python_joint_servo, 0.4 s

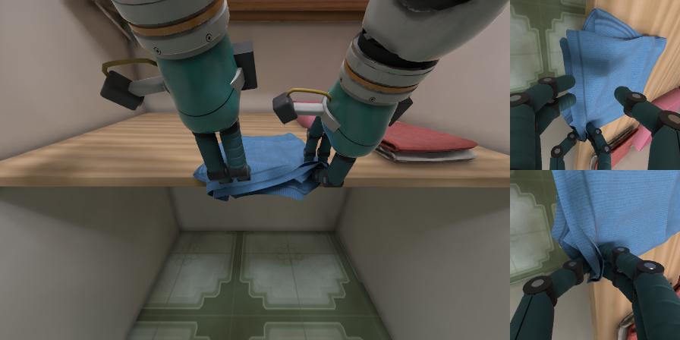R joints 99 54 -83 137 44 -91 106, 441 -89 823, 54 2 -84, 84 2 54, 3, tips 0 -11 147, 12 10 149, -12 10 148. L joints 108 47 -85 140 -134 94 124, 418 39 860, 59 -10 -80, 81 11 58, 42, tips 0 30 145, 12 -29 146, -12 -29 146. Torso joints 398. Base. Head 2 28. Camera 189 3 952, 88 3 -47, 3 -100 0
right.servo_j([1.721, 0.943, -1.446, 2.393, 0.770, -1.587, 1.856])
right.gripper.move(0.003)
right.move_thumb(0.000, -0.011, 0.147)
right.move_index(0.012, 0.010, 0.149)
right.move_middle(-0.012, 0.010, 0.148)
left.servo_j([1.880, 0.815, -1.487, 2.446, -2.339, 1.636, 2.156])
left.gripper.move(0.042)
left.move_thumb(0.000, 0.030, 0.145)
left.move_index(0.012, -0.029, 0.146)
left.move_middle(-0.012, -0.029, 0.146)
torso.move(0.398)
base.move(0.000, 0.000, 0.000)
head.move(0.034, 0.489)

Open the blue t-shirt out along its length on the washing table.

right.servo_j([1.740, 0.952, -1.424, 2.400, 0.805, -1.595, 1.848])
right.gripper.move(0.000)
right.move_thumb(0.000, -0.003, 0.143)
right.move_index(0.012, 0.000, 0.145)
right.move_middle(-0.012, 0.001, 0.145)
left.move_index(0.012, -0.029, 0.147)
head.move(0.033, 0.489)
